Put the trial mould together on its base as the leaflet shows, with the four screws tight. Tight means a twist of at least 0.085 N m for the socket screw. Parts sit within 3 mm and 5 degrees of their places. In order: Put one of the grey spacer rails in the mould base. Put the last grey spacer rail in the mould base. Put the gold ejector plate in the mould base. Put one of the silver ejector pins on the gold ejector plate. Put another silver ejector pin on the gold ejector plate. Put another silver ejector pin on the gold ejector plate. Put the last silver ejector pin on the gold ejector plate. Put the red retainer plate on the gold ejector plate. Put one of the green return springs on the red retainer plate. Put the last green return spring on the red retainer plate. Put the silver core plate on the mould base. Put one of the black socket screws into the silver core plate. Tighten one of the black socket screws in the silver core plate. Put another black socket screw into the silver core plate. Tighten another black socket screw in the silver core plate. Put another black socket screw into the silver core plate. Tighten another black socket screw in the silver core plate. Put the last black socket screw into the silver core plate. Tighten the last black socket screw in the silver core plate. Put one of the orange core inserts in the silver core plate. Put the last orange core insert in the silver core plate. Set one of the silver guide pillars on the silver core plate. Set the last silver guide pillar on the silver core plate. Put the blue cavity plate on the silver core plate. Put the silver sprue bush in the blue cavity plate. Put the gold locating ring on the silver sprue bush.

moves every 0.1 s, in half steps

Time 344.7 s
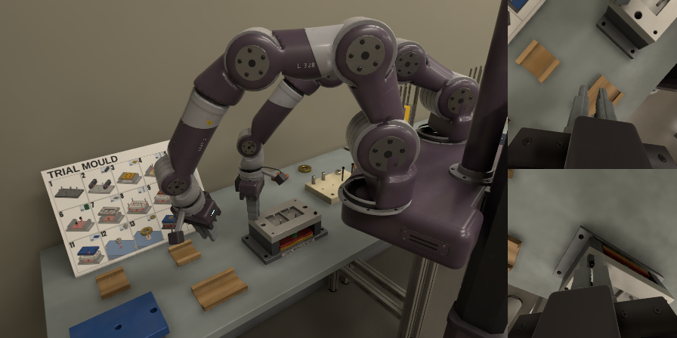C526 R494641456500600499526501597008e544535456 L468627418518591537590500456014e501520392

hold
R504498501500538500500
R502498500500576500500
R502500500500592500500
R502500500500588500500
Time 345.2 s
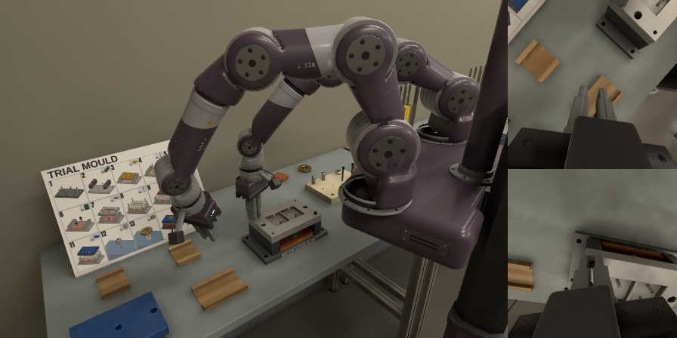C526 R494641456500600500557500582009e544535456 L468627418518591537590500456014e501520392

R502500500500566500500
R504500501500542500500
R504500499500524500500
R504500499500514500500
R504500499500510500500
